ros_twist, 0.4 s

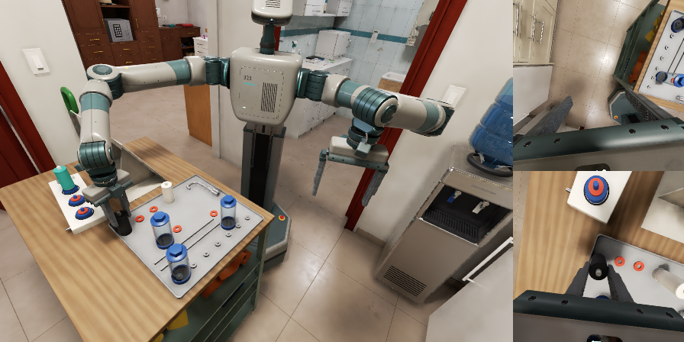R 687 -339 78, 0 0 -100, -97 23 0, 41. L 587 346 298, 0 0 -100, 0 -100 0, 128. Base. Camera 1125 201 727, -79 -15 -60, -24 97 8

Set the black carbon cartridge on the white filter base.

right_twist: {linear: {x: 0.002, y: 0.001, z: 0.061}, angular: {x: 0.00, y: 0.01, z: 0.00}}
right_gripper: {position: 0.033}
left_twist: {linear: {x: 0.000, y: 0.000, z: 0.000}, angular: {x: 0.00, y: 0.00, z: 0.00}}
left_gripper: {position: 0.128}
cmd_vel: {linear: {x: 0.000, y: 0.000}, angular: {z: 0.000}}
